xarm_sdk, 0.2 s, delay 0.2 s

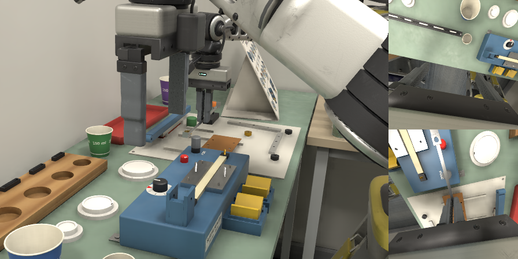R 407 -148 948, 0 -1 -100, 100 0 0, 5. L 302 393 1113, 0 0 -100, 0 -100 0, 110. Base. Camera 122 837 1261, 28 -90 -32, -95 -31 4
right.set_servo_cartesian([407.1, -147.9, 948.0, -180.0, 0.4, 90.0])
right.set_gripper_position(36)
left.set_servo_cartesian([302.4, 393.5, 1112.8, -180.0, -0.1, 0.1])
left.set_gripper_position(850)
base.move(0.0, 0.0, 0.0)

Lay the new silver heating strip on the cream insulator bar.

right.set_servo_cartesian([376.4, -71.2, 946.9, -180.0, -0.1, 89.9])
right.set_gripper_position(0)
left.set_servo_cartesian([302.6, 393.3, 1112.3, -180.1, 0.0, 0.1])
